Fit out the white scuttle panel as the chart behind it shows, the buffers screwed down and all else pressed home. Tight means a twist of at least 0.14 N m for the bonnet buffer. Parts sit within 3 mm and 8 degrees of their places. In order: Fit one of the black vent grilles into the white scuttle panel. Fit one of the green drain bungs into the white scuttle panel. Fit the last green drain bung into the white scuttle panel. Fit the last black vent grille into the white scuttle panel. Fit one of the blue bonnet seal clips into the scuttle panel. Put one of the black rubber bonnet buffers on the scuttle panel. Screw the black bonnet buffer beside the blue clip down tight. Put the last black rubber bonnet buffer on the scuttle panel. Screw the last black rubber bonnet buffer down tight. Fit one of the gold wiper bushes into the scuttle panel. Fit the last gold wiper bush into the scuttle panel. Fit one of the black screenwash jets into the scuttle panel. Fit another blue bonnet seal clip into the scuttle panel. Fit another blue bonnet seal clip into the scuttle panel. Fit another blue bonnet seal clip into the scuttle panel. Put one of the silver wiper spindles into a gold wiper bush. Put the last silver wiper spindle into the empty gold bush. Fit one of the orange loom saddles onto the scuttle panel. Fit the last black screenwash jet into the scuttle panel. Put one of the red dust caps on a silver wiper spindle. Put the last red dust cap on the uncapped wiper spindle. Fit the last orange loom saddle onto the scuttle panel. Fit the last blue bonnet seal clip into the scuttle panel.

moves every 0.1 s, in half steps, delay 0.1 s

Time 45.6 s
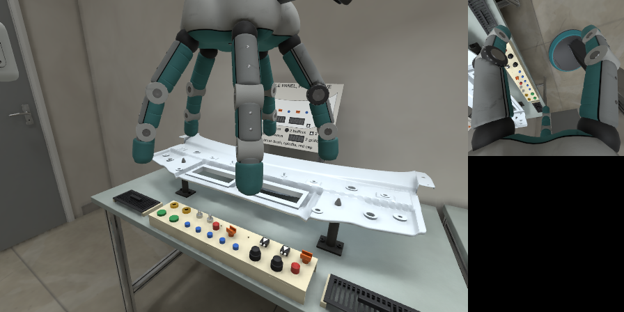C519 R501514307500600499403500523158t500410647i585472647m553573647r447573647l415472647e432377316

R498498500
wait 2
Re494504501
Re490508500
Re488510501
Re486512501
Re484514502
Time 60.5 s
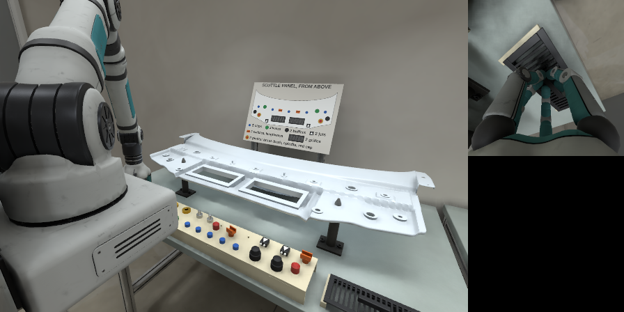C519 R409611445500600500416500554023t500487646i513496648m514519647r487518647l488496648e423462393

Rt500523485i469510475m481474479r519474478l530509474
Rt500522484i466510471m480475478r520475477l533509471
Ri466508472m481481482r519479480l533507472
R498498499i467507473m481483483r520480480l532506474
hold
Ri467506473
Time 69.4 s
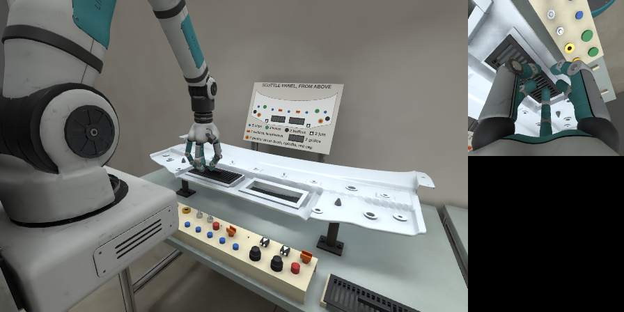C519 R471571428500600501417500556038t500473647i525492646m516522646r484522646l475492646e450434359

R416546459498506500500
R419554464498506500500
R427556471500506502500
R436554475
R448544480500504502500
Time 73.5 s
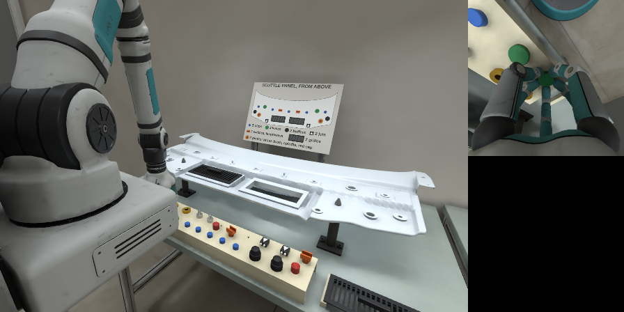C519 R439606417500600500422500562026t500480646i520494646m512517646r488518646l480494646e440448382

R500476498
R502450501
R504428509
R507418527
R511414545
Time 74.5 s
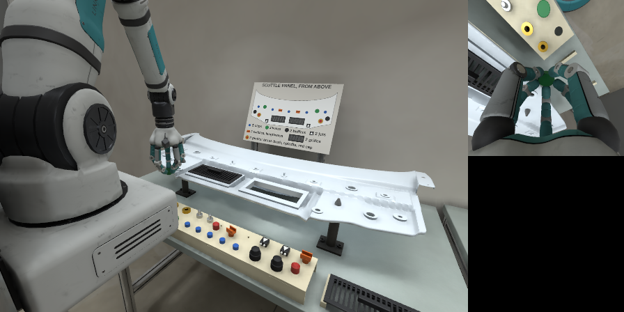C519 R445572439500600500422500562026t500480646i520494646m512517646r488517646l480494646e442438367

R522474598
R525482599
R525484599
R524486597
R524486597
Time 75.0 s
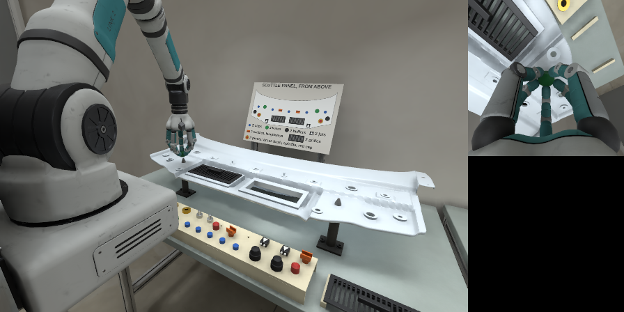C519 R451567467500600499422500562026t500480646i520494646m512517646r488517646l480494646e445448382

R524486595
R523488591
R520490580
R514490565504500499500
R510492547
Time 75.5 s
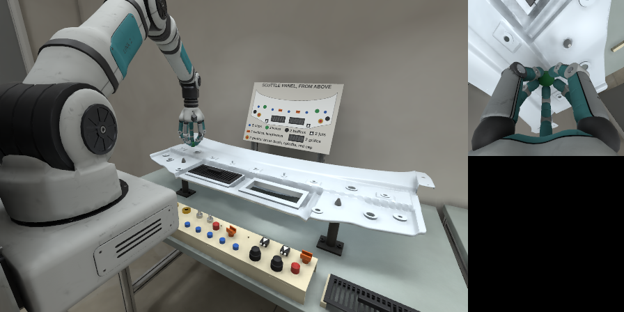C519 R457565491500600500422500562026t500480646i520494646m512517646r488517646l480494646e448464396

R508494531
R505498519
R503500512i490502495r505491495
R502500510
R502502510
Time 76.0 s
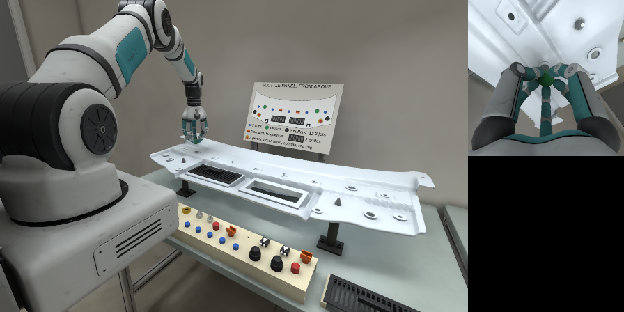C519 R458565498500600501422500562026t500480646i519493646m512517646r487517646l480494646e448470400

R501504506
R500506502
hold
R500498498
hold
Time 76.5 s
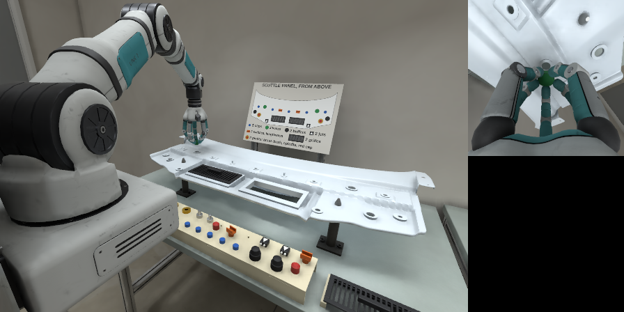C519 R458566499500600501422500562026t500480646i519493646m512517646r487517646l480494646e449472402

hold
R501506496
R501516496
R501526498
R502532500498500500500
R501528498
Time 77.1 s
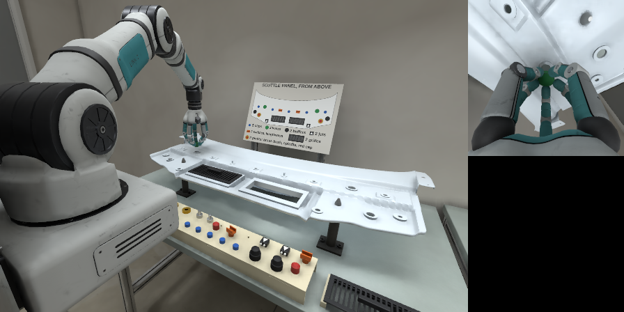C519 R458570499500600501422500562026t500480646i519493646m512517646r487517646l480494646e449475403

R499518496
R499510496
R501510496
R501508498
R501508498
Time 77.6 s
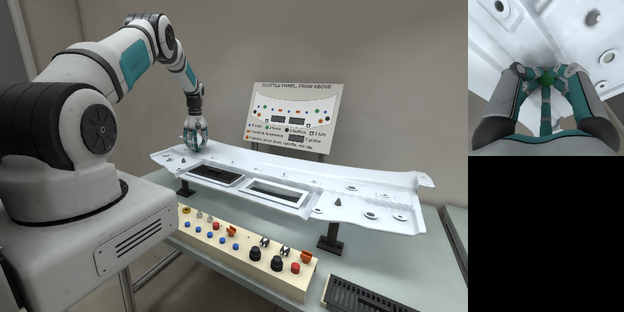C519 R458576499500600500422500562026t500480646i519493646m512517646r487517646l480494646e449476404

hold
hold
R500504498t500510495i487504493m493489494r507488493l513505493
R500510498t500519489i475508484m485479485r515478484l525509484
R500516498t500528480i464512471m478470472r522468471l536512470
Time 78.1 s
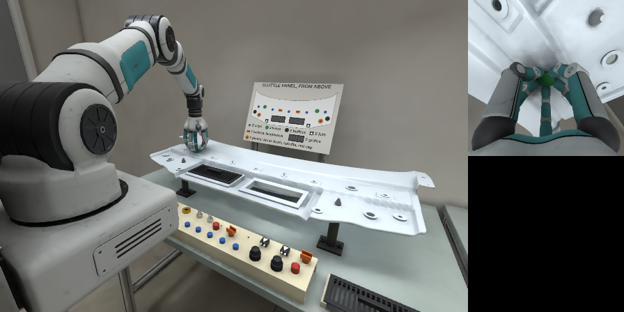C519 R458577499500600500422500562025t500480646i519494646m512516645r488517646l481494646e449477404

R500524498t500529479i463512469m478470471r522468470l537513469
R499528496t500528480m478470470r522469469l537512469
R500532498t500527481i464512471m478471472r521470471l535512471
Rt500521487i470510478m481476479r518475478l529510478
R500532498t500516490i472510480m483478481r516476480l527510480
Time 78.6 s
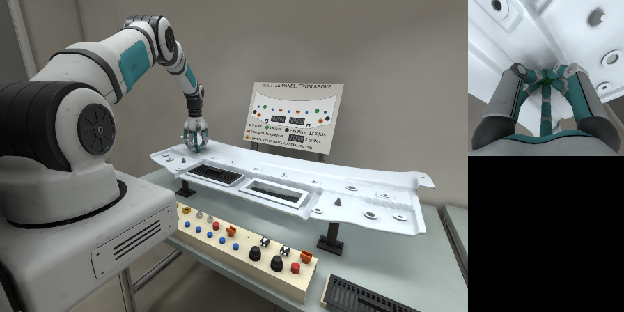C519 R458577499500600501422500562017t500486642i517494644m512514644r490515644l484494644e449478405

R499524496498500500500i471510479m482477480r517476479l528510479
R499514496t500515492i473509482m483479483r515478482l526509482
R499506496t500511494i478508486m486483487r513482486l521508486
R501500496t500508496i483506490m490488491r509486491l516506490
R501500496t500506497i486505492m491490493r508489493l513506492
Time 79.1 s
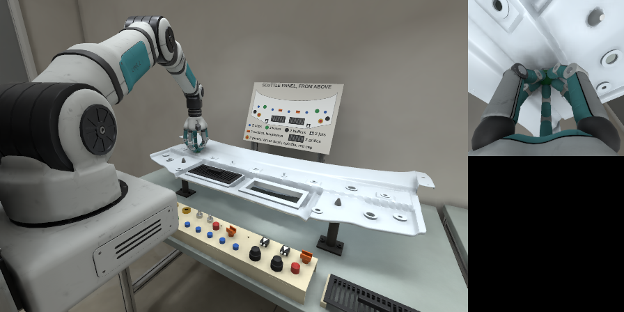C519 R458576499501600499422501562017t500485643i517494645m511514644r490514644l484493644e449477404

Rt500502499i492504496m495495497r504494497l508504496
Rt500499501i496502499m498499499r501498499l503502499
hold
R501498498
Ri496502498
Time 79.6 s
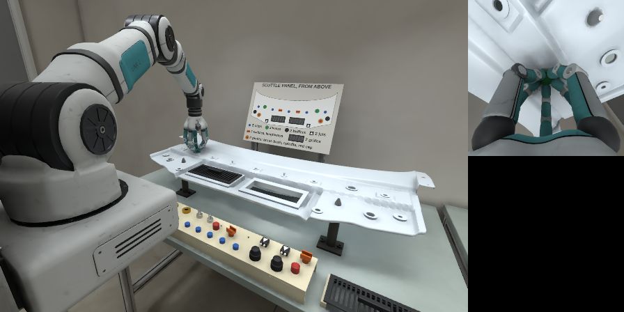C519 R458576499500600499422501562018t500485644i517494645m511514644r490514644l484494645e449477404

hold
hold
R501498498
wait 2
Ri495502497m497498498r502496498l504502497
Rt500501499i494503497m497497498r503495498l506503497
Rt500502499i493503496m496496497r504494497l507503496
Rt500503498i492503495m495495496r504493496l508504496
Rt500504498i490504494m494494495r505493495l509504495
Ri489504494m494493495r506492495l510504494
Rt500503498i490504494r505493495l509504495
Rt500498500i497501497m498499498r501498498l502502498
Rt500491502i506499500m503506501r496505501l493499501
Rt500488503i509497502m505508503r493508503l490498502
Rt500488503i510497503m506509503r493509503l489497503
R499496496t500494502i506498502m503505502r496505502l494498502
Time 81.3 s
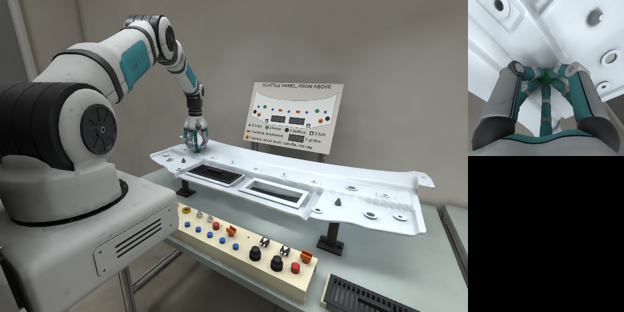C519 R458576499500600500422501562032t500475646i523492646m514519646r486519646l477493646e449477404

R499496496t500498500
hold
R501494496t500501500
R501486496
R500476492i499501499m499499499r501498499l502501499
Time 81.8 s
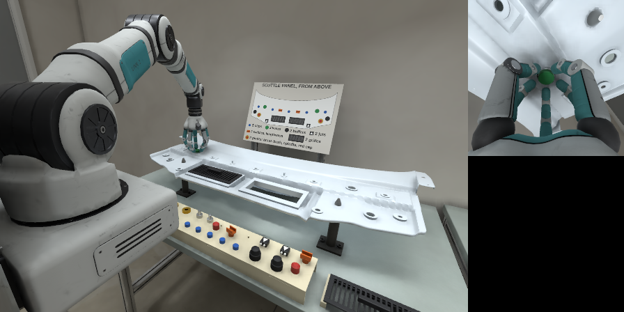C519 R458575499500600500422500562040t500472647i526491647m516523647r484522647l474492647e449476404

R498464482t500501500i499501500m500499500r501499500l501500500
R495464464500502500500
R493476440
R490492418500502500500
R487498404500504500500
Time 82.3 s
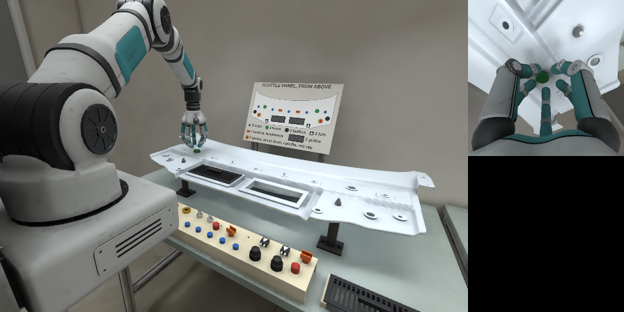C519 R457568490500600500422500563038t500473647i526492647m516522647r484522647l474492647e448462395

R487502396
R486502394500502500500
R486502394500504500500
R486502394498504500500
R488504394
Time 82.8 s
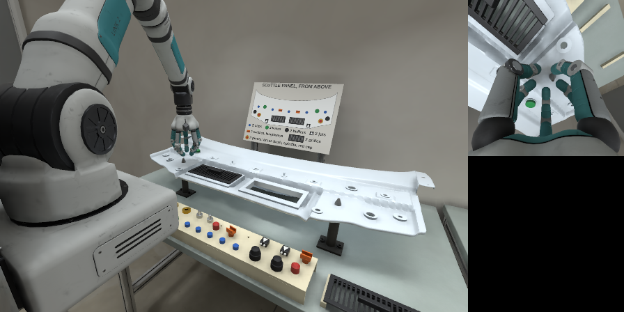C519 R452569462501600501425500566038t500473647i525492647m516522647r484521647l474492647e445444378

R490508393498502500500
R492516395500504500500
R495526398500504500500
R499536403498504500500
R504546406
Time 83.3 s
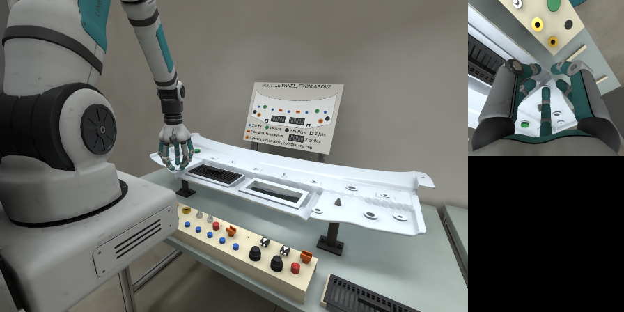C519 R450575433500600501427500568038t500473647i525492647m516522647r485521647l474492647e444436364

R505552414498502500500
R508552424500504500500
R508548434
R507540447500502500500
R505530462
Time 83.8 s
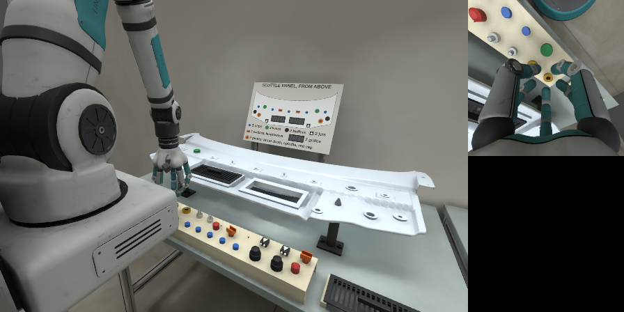C519 R451589413500600500428500570038t500473647i525492647m516522647r485521647l474492647e446437365

R504522474
R502514485
R502512491
R501510496
R500508500
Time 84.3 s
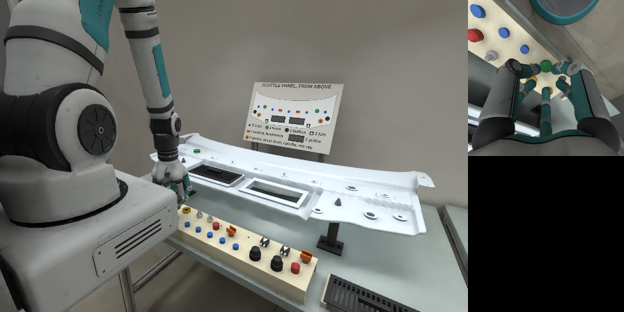C519 R452594408500600500429500570038t500473647i525492647m516522647r485521647l474492647e447438368

R499506502
R500502500
hold
hold
hold
R501506498
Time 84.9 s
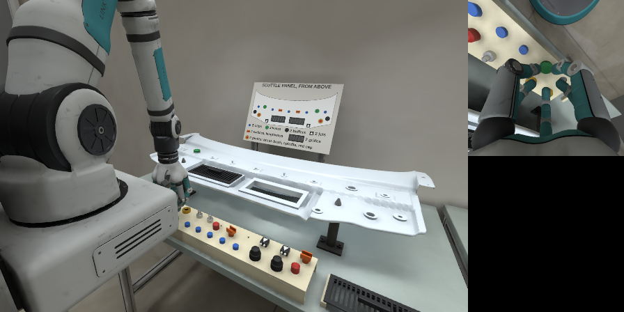C519 R452595409500600500429500570038t500473647i525492647m516522647r485521647l474492647e447439369

R501516498
R500528498
R500538498
R501536498
R501530498
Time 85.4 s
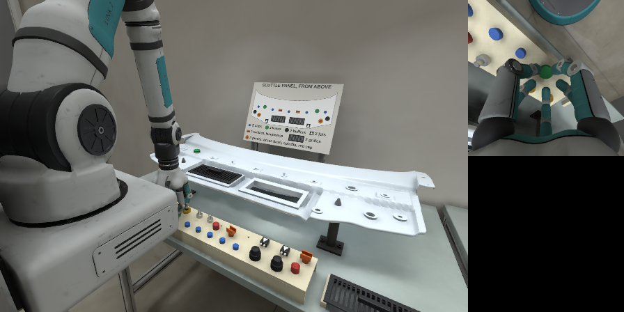C519 R452603409500600500429500570038t500473647i525492647m516522647r485521647l474492647e448444377

R501520498
R500512498
hold
hold
R501504496t500502500i498500500m499499500r501498500l502501500
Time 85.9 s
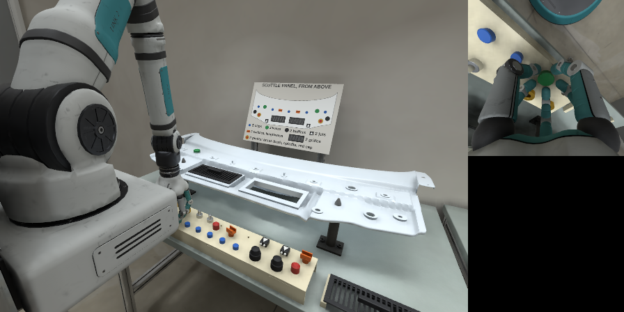C519 R452606409500600500429500570037t500473647i525492647m516521647r485521647l475491647e448446379

Rt500505500i495502500m497496500r503496500l505502500
Rt500505500
Rt500505500i495501500m497496500r503496500l505502500
Rt500505500i495501500m497496500r503496500l505502500
Rt500501499i499500499m499499499r501499499l502501499
Rt500504498i494502497m496495497r504495497l506502497
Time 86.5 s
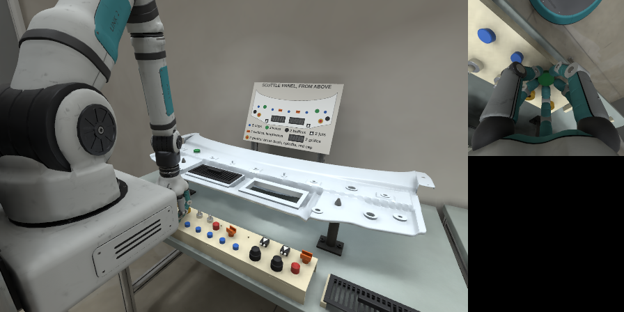C519 R452606409500600500429500570028t500479647i521493647m513518647r487518647l480493647e448446379

Rt500507496i490503494m494492494r507491494l510503494
Rt500508496i489504494m493491494r507490494l511504494
Rm494492495
Ri490503495r506491495l510503495
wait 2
R499490496
R501474498
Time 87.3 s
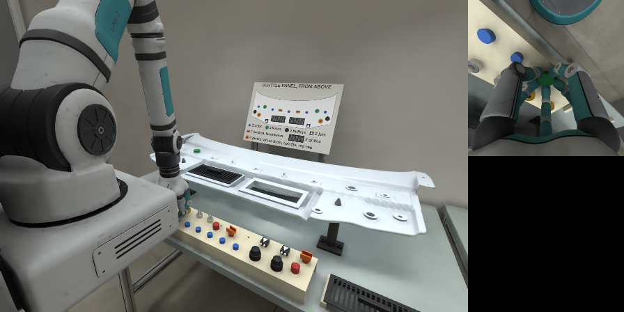C519 R452606409500600500429500570026t500480646i520494646m513517646r488517646l481494646e448446379

R508452498
R518436500
R542432504
R565434506
R579434509
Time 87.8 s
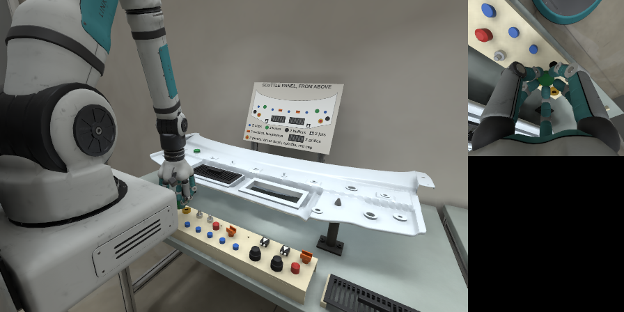C519 R461590410500600500429500570026t500480646i520494646m513517646r488517646l481494646e450437364

R583432512
R587436509
R593442508
R598452506
R604462503
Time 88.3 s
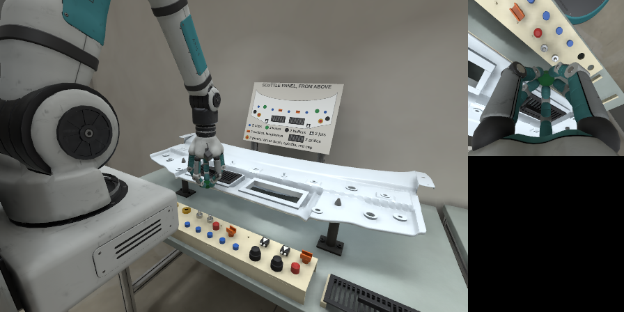C519 R485574413500600500429499570026t500480646i520494646m513517646r488517646l481494646e456433354

R607474500
R609482498
R608486496
R608490496
R608492496
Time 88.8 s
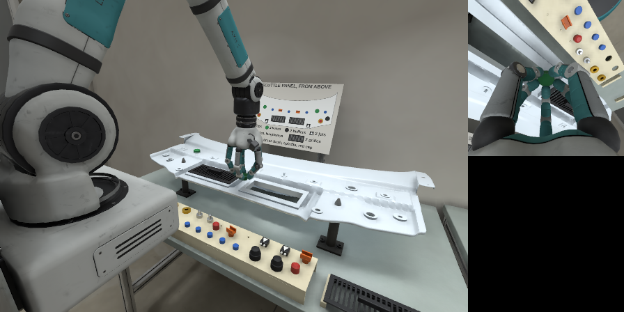C519 R515569412500600500429500570026t500480646i520494646m513517646r488517646l481494646e467437355

R608492496
R608492496i491504495r507492495
R608492496
R608492496
R608490496
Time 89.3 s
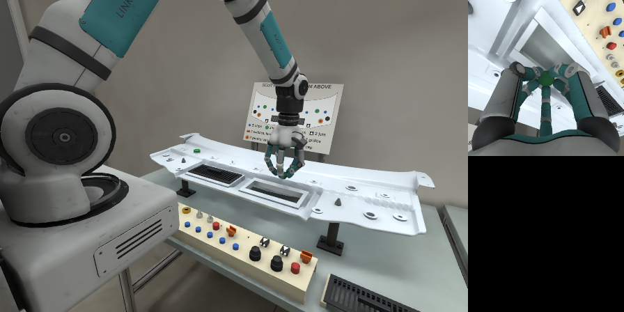C519 R545567412500600500429500570026t500480646i520494646m513517646r488517646l481494646e482445359

R608490496
R608492496
R606492496
R604492497
R596492497501502498500
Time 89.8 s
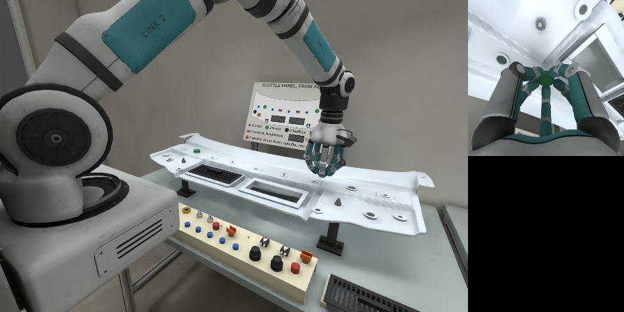C519 R575565411500600500429500570026t500480646i520494646m513517646r488517646l481494646e498458361

R585492495
R567494496
R549496498
R531498501
R518498500
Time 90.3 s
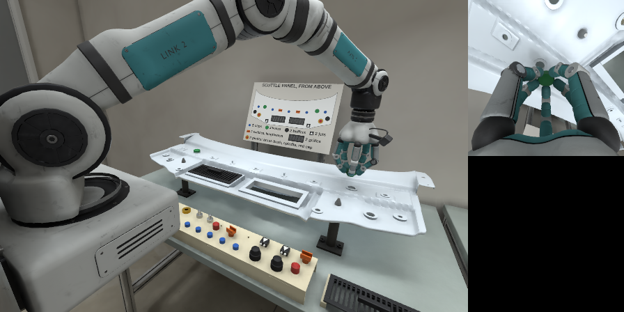C519 R593564410500600500429500571026t500480646i520494646m513517646r488517646l481494646e508471362

R513500501
R509502502
R503506503
R499506504
R497504503
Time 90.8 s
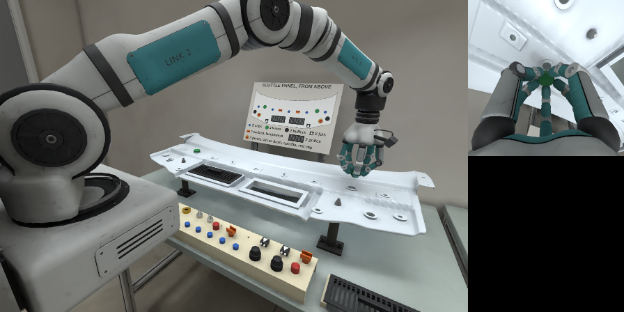C519 R595566411500600500429500571026t500480646i520494646m513517646r488517646l481494646e509474363

hold
hold
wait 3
R496496499
hold
hold
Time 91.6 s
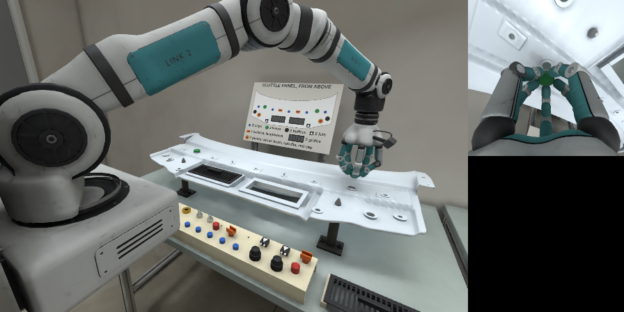C519 R595566411500600501429500571026t500480646i520494646m513517646r488517646l481494646e509474363

hold
R498508499
R498518499
R498526499
R498530499
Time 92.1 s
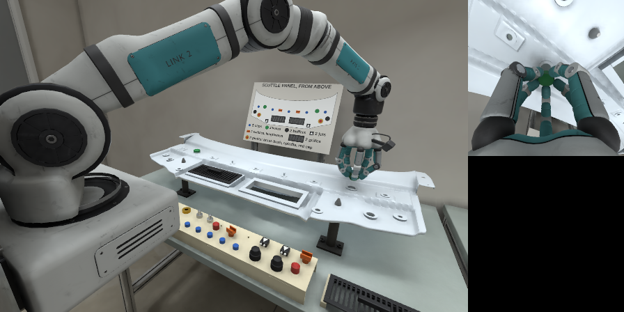C519 R595570412500600501429500571026t500480646i520494646m513517646r488517646l481494646e510475364

R498526499
R498518499
R498512499
R498510499
R498508499
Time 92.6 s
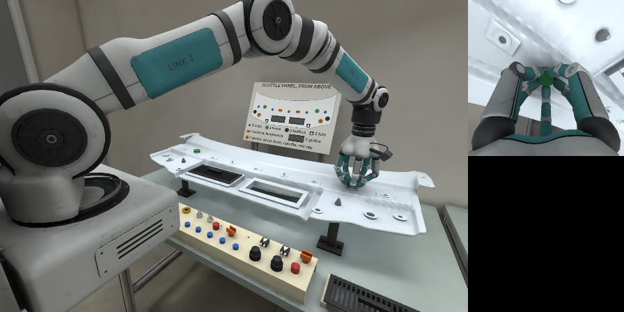C519 R595575411500600500429500571026t500480646i520494646m513517646r488517646l481494646e511477364

R498506499i491503496m493492496r508492495l509504495
R498504499
hold
hold
R498504499t500509495i486505493m491488492r509488492l513505493
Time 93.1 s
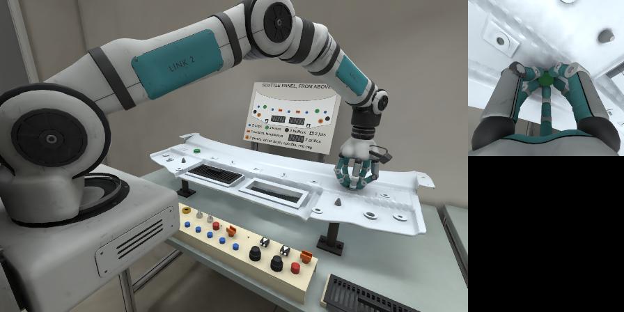C519 R595576411500600501429500571026t500480646i520494646m513517646r488517646l481494646e511478364

R498510499t500519490i474509484m483478483r516478483l525508484
R498516499t500528481i463513470m476469469r523468469l536512470
R498522499m476469469r524468469l537512470
R498526499i463513470m476469469
R496532499i464511471m477470471r521470471l534510472
